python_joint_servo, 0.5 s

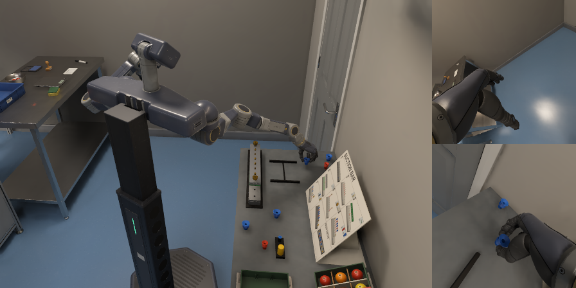R joints 0 73 109 32 -117 -31 31, 674 -434 894, 1 0 -100, 64 -77 0, 22, tips 16 28 124, 23 64 125, 7 65 125, -10 40 62, -21 40 56. L joints 85 76 -60 109 56 -98 43, 426 450 1184, 0 0 -100, -82 -57 0, 96, tips 15 12 123, 21 -106 124, 4 -106 125, -13 -107 122, -28 -104 102. Torso joints 691. Base. Camera -813 -926 2023, 67 49 -56, 58 -81 -2
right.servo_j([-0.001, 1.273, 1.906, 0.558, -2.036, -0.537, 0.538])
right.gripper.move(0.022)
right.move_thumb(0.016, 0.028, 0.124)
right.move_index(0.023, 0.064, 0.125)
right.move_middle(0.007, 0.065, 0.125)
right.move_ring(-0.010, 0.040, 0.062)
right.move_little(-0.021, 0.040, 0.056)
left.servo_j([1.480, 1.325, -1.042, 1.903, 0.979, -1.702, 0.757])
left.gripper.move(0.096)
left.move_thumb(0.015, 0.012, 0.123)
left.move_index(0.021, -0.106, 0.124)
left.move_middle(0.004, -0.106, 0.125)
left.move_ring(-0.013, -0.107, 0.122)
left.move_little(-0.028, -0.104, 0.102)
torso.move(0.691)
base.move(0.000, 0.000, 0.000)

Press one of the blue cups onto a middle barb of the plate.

right.servo_j([-0.370, 1.521, 2.135, 1.171, -1.935, -0.394, 0.257])
right.gripper.move(0.006)
right.move_thumb(0.016, 0.037, 0.121)
right.move_index(0.023, 0.060, 0.124)
right.move_middle(0.006, 0.060, 0.123)
right.move_ring(-0.010, 0.041, 0.058)
right.move_little(-0.021, 0.040, 0.053)
left.servo_j([1.480, 1.324, -1.043, 1.904, 0.977, -1.702, 0.757])
